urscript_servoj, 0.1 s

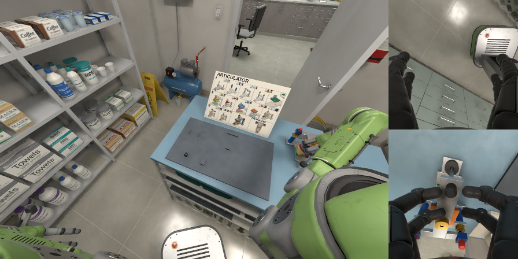R joints 60 7 69 38 132 139 -6, 353 -627 113, 12 -3 -99, 28 96 0, 26, tips 18 -23 131, 18 20 131, -18 20 131, -18 -20 131. L joints 65 -50 88 79 106 164 131, 202 461 87, 0 0 -100, 0 -100 0, 126, tips 18 74 147, 18 -74 147, -18 -74 147, -18 74 147. Torso joints 758. Base. Head -10 50. Camera 107 -14 700, 63 -11 -77, -17 -98 0
servoj([1.0502, 0.1155, 1.2077, 0.6676, 2.3027, 2.4344, -0.0992]) # right
rq_move(201) # right
set_thumb([0.018, -0.023, 0.131]) # right
set_index([0.018, 0.020, 0.131]) # right
set_middle([-0.018, 0.020, 0.131]) # right
set_ring([-0.018, -0.020, 0.131]) # right
servoj([1.1404, -0.8681, 1.5414, 1.3849, 1.8497, 2.8564, 2.2806]) # left
rq_move(0) # left
set_thumb([0.018, 0.074, 0.147]) # left
set_index([0.018, -0.074, 0.147]) # left
set_middle([-0.018, -0.074, 0.147]) # left
set_ring([-0.018, 0.074, 0.147]) # left
set_torso([0.758])
set_base([0.000, 0.000, 0.0000])
set_head([-0.1738, 0.8774])

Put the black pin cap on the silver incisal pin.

servoj([1.0405, 0.1471, 1.2342, 0.6128, 2.2483, 2.4760, -0.1285]) # right
set_thumb([0.019, -0.021, 0.131]) # right
set_index([0.018, 0.019, 0.131]) # right
set_middle([-0.018, 0.019, 0.131]) # right
set_ring([-0.018, -0.019, 0.130]) # right
set_base([0.000, 0.000, 0.0002])
